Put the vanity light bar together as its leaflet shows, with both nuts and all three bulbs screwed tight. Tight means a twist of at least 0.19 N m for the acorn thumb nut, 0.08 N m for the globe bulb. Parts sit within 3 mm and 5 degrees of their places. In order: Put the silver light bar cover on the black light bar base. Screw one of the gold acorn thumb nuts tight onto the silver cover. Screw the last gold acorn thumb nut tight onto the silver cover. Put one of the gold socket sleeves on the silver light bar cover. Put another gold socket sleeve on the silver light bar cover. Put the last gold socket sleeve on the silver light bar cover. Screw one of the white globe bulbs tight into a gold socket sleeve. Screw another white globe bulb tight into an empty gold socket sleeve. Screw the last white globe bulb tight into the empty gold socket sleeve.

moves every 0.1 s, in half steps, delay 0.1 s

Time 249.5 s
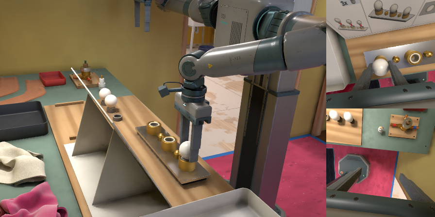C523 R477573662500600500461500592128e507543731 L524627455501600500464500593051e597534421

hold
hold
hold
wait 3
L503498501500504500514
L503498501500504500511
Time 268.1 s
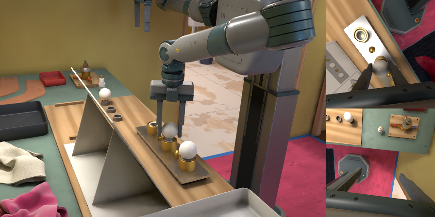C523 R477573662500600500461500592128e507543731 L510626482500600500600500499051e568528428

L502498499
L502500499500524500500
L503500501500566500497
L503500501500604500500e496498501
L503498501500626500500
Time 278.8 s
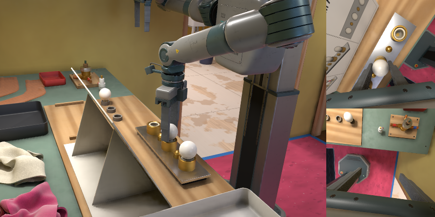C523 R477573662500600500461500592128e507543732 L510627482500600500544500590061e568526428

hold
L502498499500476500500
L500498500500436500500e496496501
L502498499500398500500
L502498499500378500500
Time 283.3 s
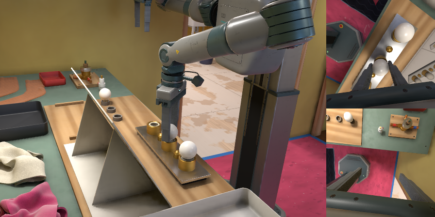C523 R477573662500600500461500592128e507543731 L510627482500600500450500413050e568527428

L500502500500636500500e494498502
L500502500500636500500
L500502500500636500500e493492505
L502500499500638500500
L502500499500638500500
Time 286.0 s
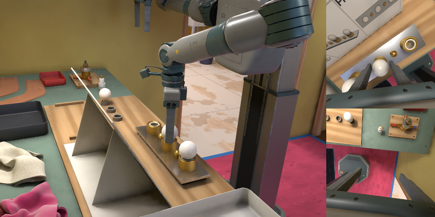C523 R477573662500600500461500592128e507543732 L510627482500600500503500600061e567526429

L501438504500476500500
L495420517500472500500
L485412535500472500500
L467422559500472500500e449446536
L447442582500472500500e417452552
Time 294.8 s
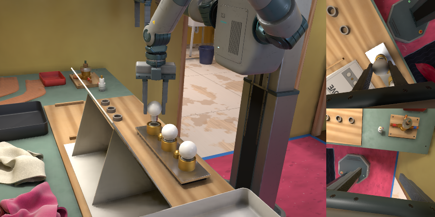C523 R477573662500600500461500592128e507543731 L497619509500600500600500508050e536486471

L504518499
L503522497e488522492
L504524499e488526490
L504522499e490528485
L504520499e491528486
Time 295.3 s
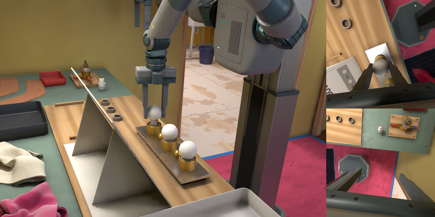C523 R477573662500600500461500592128e507543731 L498623509501600500598500520050e534489469

Le494520489
hold
L501508497
hold
L501508497501500502500
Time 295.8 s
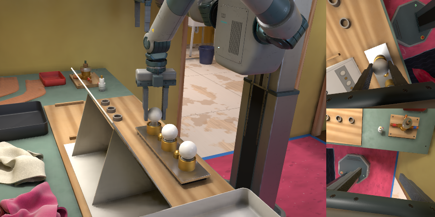C523 R477573662500600500461500592128e507543731 L498624509501600500598499520050e534492467

hold
hold
hold
L502508499500546500500e507552450
L504508499500594500500e521600407
L504508499500628500500e529638383
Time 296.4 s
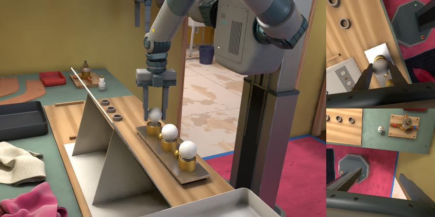C523 R477573662500600500461500592128e507543731 L498624509500600500599500515050e534493466

L504508499503638501500e530644397
L504506499500640500500e519612431
L504506499500642500500
L504506499500642500500e503532486
L504506499502642499500
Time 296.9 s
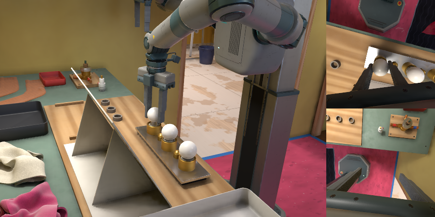C523 R477573662500600500461500592128e507543731 L498624509500600499567500426050e540517447

L504506499500642500500e500510496
L506506498500644500500
L505504496500644500500e499508498
L505504496499642498500
L505504496499642498500
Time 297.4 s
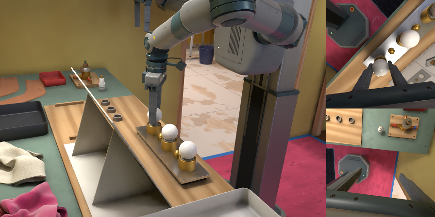C523 R477573662500600500461500592128e507543731 L498625509499600500469500405050e541519446

L505504496500642500500e499508498
L504504494500642500500
L504502494500642500500
L504502494500642500500e498508501
L504502494500642500500
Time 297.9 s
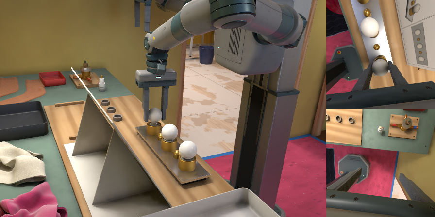C523 R477573662500600500461500592128e507543731 L498625509500600500402500478050e541520445

L504502494498642501500e498502501
L502502495498642501500
L502502495498644501500
L502502495500644500500e498504501
L502502495500642500500
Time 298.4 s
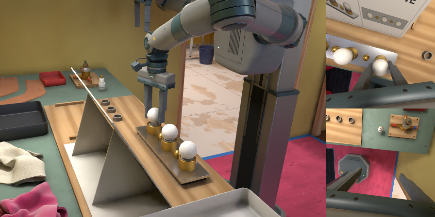C523 R477573662500600500461500592128e507543731 L498625509500600500432500573050e541521445

L502502495500642500500
L502502495500642500500e498506501
L502500495498634501500
L502500495498596501500
L502500495500552500500
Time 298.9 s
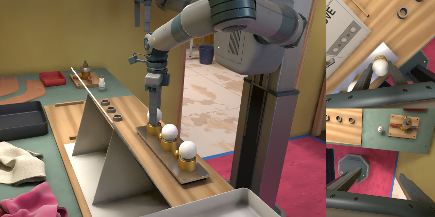C523 R477573662500600500461500592128e507543731 L498625509500600500529500596050e541522445

hold
hold
hold
hold
L503500497498500501511
hold
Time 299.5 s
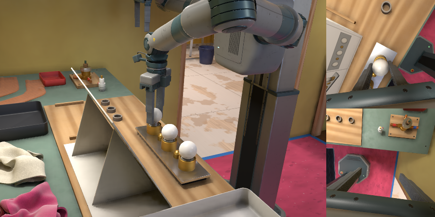C523 R477573662500600500461500592128e507543731 L498625509500600500549500587050e541522444

hold
hold
L502498499500476500500
L502498499500432500500e497498503
L502498499500390500500
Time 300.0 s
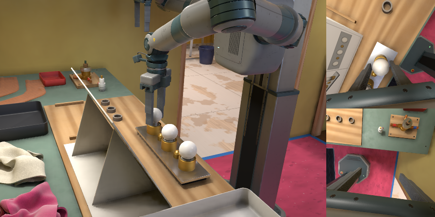C523 R477573662500600500461500592128e507543731 L498625509500600500547500588061e541522445

L502500499500368500500e497496503
L504500499500362500500
L504498500501360502500e499496503
L504498500501360502500
L504498499500360500500e499492503
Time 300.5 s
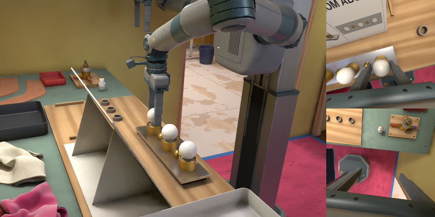C523 R477573662500600500461500592128e507543731 L498625509500600500460500591061e541521445

L503500497500360500500
L501500497500360500500
L502498499500360500500e497498503
L502498499500360500500
L502498499500358500500
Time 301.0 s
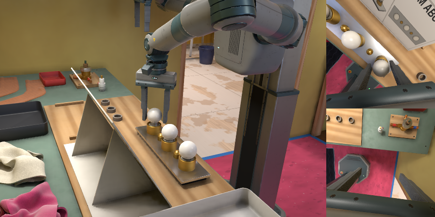C523 R477573662500600500461500592128e507543731 L498625508500600500401500512061e541521445

L502498499500358500500e496496506
L502500499500360500500
L502500499500360500500
L504500500500360500500e497494503
L504498500500360500500
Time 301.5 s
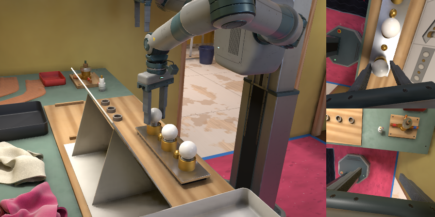C523 R477573662500600500461500592128e507543731 L498625509500600500440500420061e541520446

L504498499500360500500
L504498499500360500500e497496503
L502498499500360500500
L502498499500360500500e496492506
L502498499500360500500
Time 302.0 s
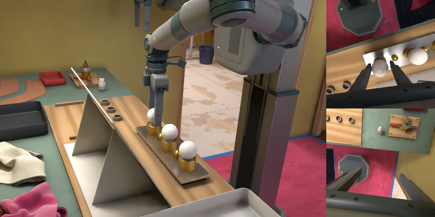C523 R477573662500600500461500592128e507543731 L498625509500600500538500408061e540518446

L502498499500360500500e498492505
L502498499501384502500
L502498499501428502500
L502498499
hold
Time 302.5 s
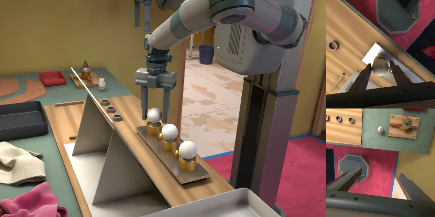C523 R477573662500600500461500592128e507543731 L498625509500600500596500473061e540517447

L502498499500498500487
hold
hold
hold
L504500499500510500497
L504502499500526500500
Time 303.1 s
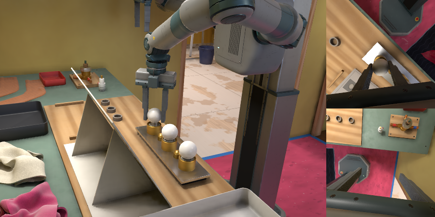C523 R477573662500600500461500592128e507543731 L498625509500600500597500477051e540517447

L504504500500556500500
L504504500500592500500e496506501
L504504500500620500500
L504504500500636500500
L504504500500640500500e497508499
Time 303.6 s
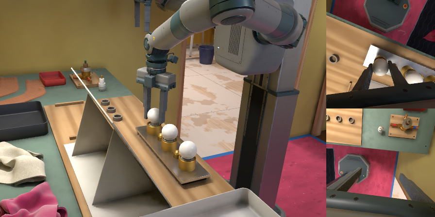C523 R477573662500600500461500592128e507543731 L498625509500600500577500436051e540517447

L504504500499642498500
L506504498499642498500
L506504498500642500500e499508498
L506504498500642500500
L505504496500642500500
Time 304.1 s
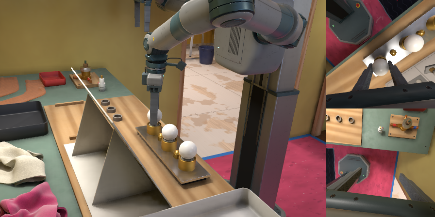C523 R477573662500600500461500592128e507543731 L498625509500600500484500401051e540519446

L505504496500642500500e499508498
L506504493500642500500
L506504493498642501500
L504502494498642501500e498506501
L504502494498642501500
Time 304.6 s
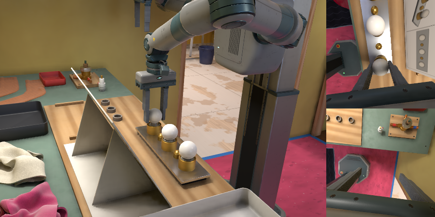C523 R477573662500600500461500592128e507543731 L498625509500600501407500464051e541520445

L502502495500642500500e495504504
L502502495500642500500
L500502496500642500500
L500502496498642501500e496504501
L500502496498642501500
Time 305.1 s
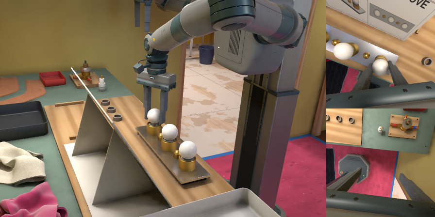C523 R477573662500600500461500592128e507543731 L498626509500600500422500563051e541521445

L500502496500642500500e498502501
L500502496500642500500
L500502496500642500500e498504501
L499502496501642502500
L499502496501618502500
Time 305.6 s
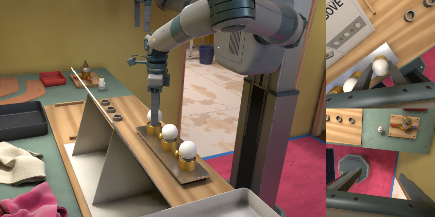C523 R477573662500600500461500592128e507543731 L498626509501600500515500599051e540522445

L499500498500572500500
L499500498500532500500
hold
hold
hold
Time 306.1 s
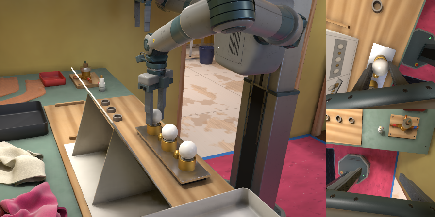C523 R477573662500600500461500592128e507543731 L498626509501600500563500578051e541522445

L499500498501500502511
hold
hold
hold
L504498500500492500500
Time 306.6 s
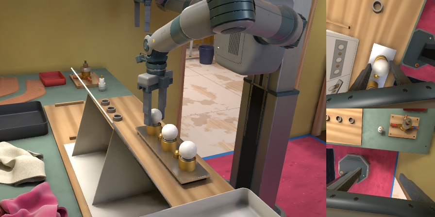C523 R477573662500600500461500592128e507543731 L498626509500600500563500577062e541523445

L504498500500456500500e497494503
L504500499500414500500
L502498499500382500500
L502500499500370500500e497498503
L502498499500368500500
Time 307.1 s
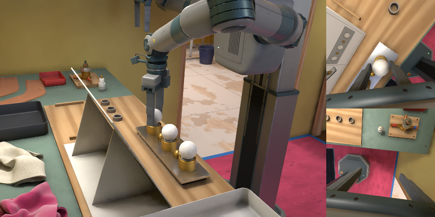C523 R477573662500600500461500592128e507543731 L498626509500600500528500596062e541522445

L502498499500366500500
L504498499500366500500e496496506
L504498499500366500500
L504500499500366500500
L502500499500366500500e497498503
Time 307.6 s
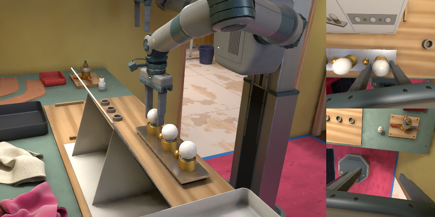C523 R477573662500600500461500592128e507543731 L498626509500600500435500576062e540521445

L502498499500366500500
L502498499498366501500
L504496499498366501500e497494503
L504498499500368500500
L504498499500368500500e499494503
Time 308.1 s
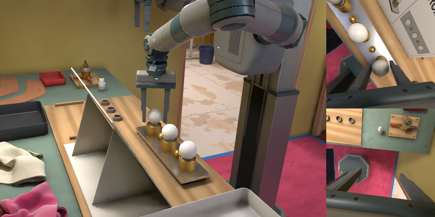C523 R477573662500600500461500592128e507543731 L498626509500600500401500487062e540521445

L502500499500366500500
L502498499500366500500e496494506
L502498499500366500500
L502498499500366500500
L503498501500366500500e497496503
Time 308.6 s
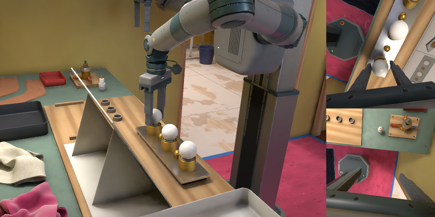C523 R477573662500600500461500592128e507543731 L498626509500600500456500410062e540519446

L502498499500366500500
L502500499500366500500
L504500499500366500500e497496503
L504500499500366500500
L504498499501368502500
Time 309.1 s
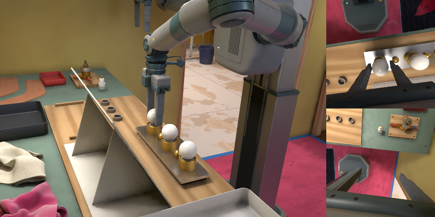C523 R477573662500600500461500592128e507543731 L498626509500600500551500414062e540519446

L503498501501374502500e498494505
L503498501500410500500
L502498499500452500500
hold
L501498497500496500487
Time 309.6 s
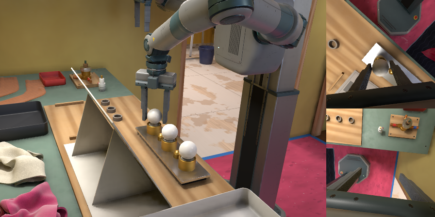C523 R477573662500600500461500592128e507543731 L498626509500600500597500475062e539517447

L504498499500500500500
hold
L502498499501502502497
L502500499500504500500
L504502499500518500500
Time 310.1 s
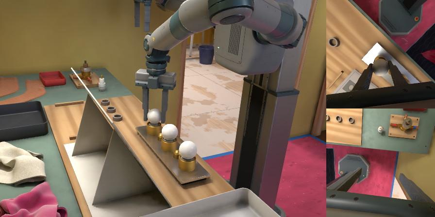C523 R477573662500600500461500592128e507543731 L498626509500600500597500476050e540517447

L504504499500538500500
L504506499500574500500
L504506499500606500500e497508499
L504506499500630500500
L504504499500638500500
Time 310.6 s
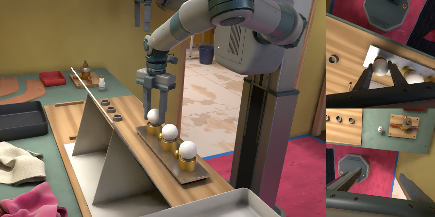C523 R477573662500600500461500592128e507543731 L498626509500600500576500435050e540518447

L504504499500642500500e499508498
L504502499500642500500
L504502499500642500500e498504501
L504502499500642500500
L503502497500642500500e499506498
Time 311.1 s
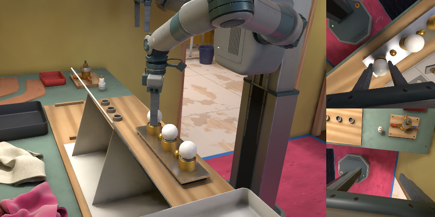C523 R477573662500600500461500592128e507543731 L498626509500600500483500401050e540519446

L503502497500642500500
L503502497500642500500e499508498
L505502496500642500500
L504502494500642500500e497504503
L504502494500642500500
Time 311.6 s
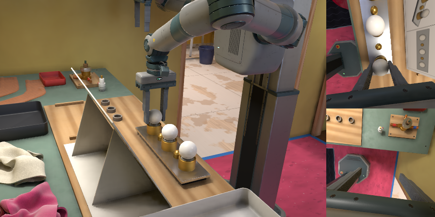C523 R477573662500600500461500592128e507543731 L498626509500600500406500465050e540520446

L502502495500642500500
L502502495500642500500e498506501
L502502495500642500500
L502500495498642501500
L502500495498642501500e498502501
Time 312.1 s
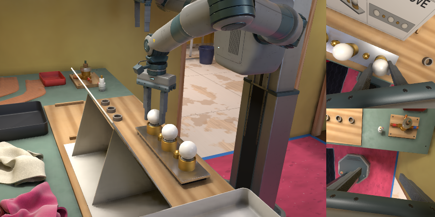C523 R477573662500600500461500592128e507543731 L498626509500600500423500564050e540521445

L502500495498642501500
L502500495500642500500
L502500495500642500500e498504501
L502500495500640500500
L503498497498634501500
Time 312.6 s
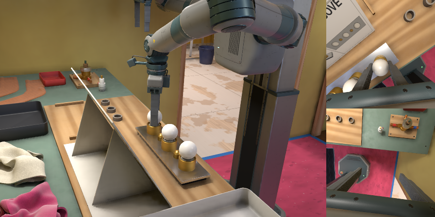C523 R477573662500600500461500592128e507543731 L498627509500600500516500599050e541522445

L503498497498594501500
L503498497500552500500
hold
hold
hold
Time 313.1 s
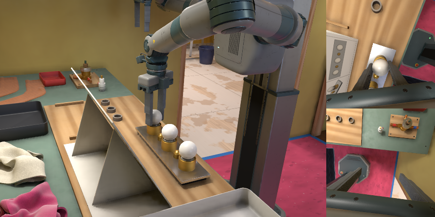C523 R477573662500600500461500592128e507543731 L498627509500600500564500577050e541522445

hold
L503498497500498500511
hold
hold
hold
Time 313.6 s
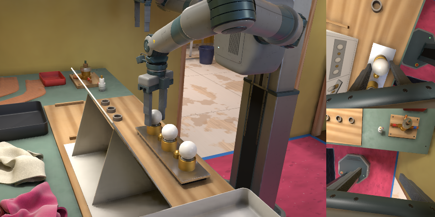C523 R477573662500600500461500592128e507543731 L498626508500600500564500577061e541522444

L502498499498478501500e494494507
L500500500498436501500
L500500500500398500500e497494503
L502500499500378500500
L502498499500372500500
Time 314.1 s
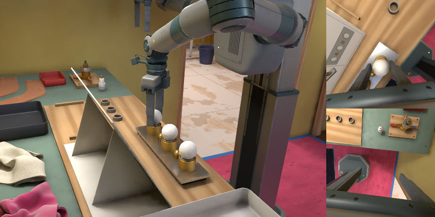C523 R477573662500600500461500592128e507543732 L498627509500600500530500596061e540522445

L502498499500370500500e497498503
L502498499500370500500
L504498499500370500500
L504498499500370500500e499498503
L504498499498370501500
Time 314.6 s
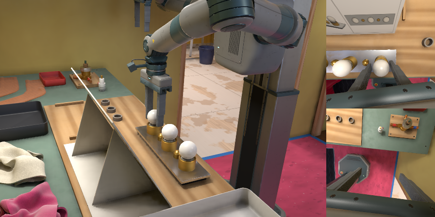C523 R477573662500600500461500592128e507543731 L498627509501600500439500579061e540521445

L502498499498370501500
L502498499498370501500e498496501
L502500499501370502500
L502500499501370502500e496496506
L504500499500370500500
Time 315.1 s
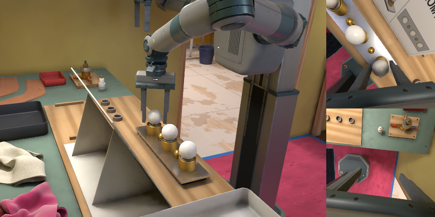C523 R477573662500600500461500592128e507543731 L498627508500600500400500495061e540521446

L502498499500370500500
L502500499500370500500e497498503
L502500499500370500500
L502498499500372500500
L503498501500370500500e497496503
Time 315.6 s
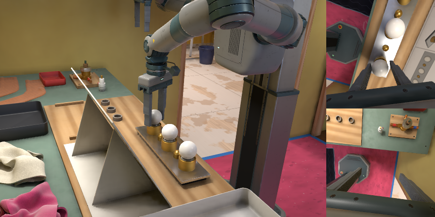C523 R477573662500600500461500592128e507543731 L498627509500600500447500415061e540520446

L503498501500370500500
L504498500500370500500
L504498500500370500500e497496503
L504498499500370500500
L502498499500394500500
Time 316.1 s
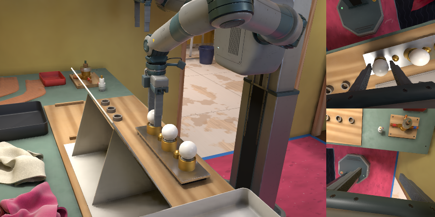C523 R477573662500600500461500592128e507543731 L498627509500600500540500408061e540519446

L502498499501434502500
hold
hold
L502498499500500500487
hold
